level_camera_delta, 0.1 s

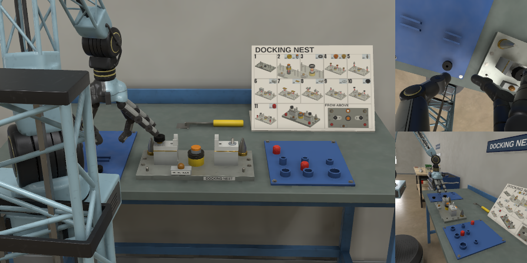R -258 636 1430, 0 100 0, 98 0 22, 43, tips 0 -34 176, 30 125 157, 0 32 178, -30 125 157. Base. Camera 750, 0 40 92, 100 1 0

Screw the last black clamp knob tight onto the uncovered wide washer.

R465534489499476501499t500500500i500500500m500500500r500500500 B500500500
